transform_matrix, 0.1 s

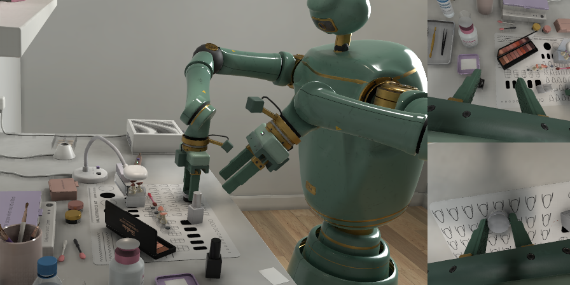R 520 21 763, 1 0 -100, -8 100 0, 36. L 532 328 922, 66 -14 -74, -21 -98 0, 60. Camera 824 1130 1243, -29 -91 -28, -96 27 10
right matrix: -0.997 -0.079 0.008 0.520 -0.079 0.997 0.003 0.021 -0.008 0.002 -1.000 0.763; gripper: 0.036
left matrix: 0.724 -0.209 0.658 0.532 -0.156 -0.978 -0.139 0.328 0.672 -0.002 -0.740 0.922; gripper: 0.060

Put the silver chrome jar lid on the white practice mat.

right matrix: -0.997 -0.080 0.007 0.520 -0.080 0.997 0.003 0.021 -0.007 0.002 -1.000 0.767; gripper: 0.000
left matrix: 0.724 -0.208 0.658 0.532 -0.156 -0.978 -0.138 0.328 0.672 -0.002 -0.741 0.922
